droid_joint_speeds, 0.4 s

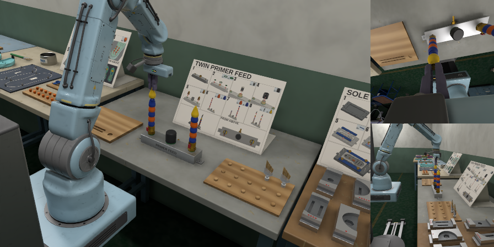R joints -6 19 7 107 -20 63 -2, 504 95 238, 0 0 -100, 0 -100 0, 6. Torso joints 508. Base. Camera -341 -562 662, 76 45 -47, 54 -84 7

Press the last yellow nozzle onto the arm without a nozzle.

[0.00, 0.01, 0.00, 0.02, 0.01, -0.03, 0.01, 1.00, 0.000, 0.000, 0.000, 0.000]
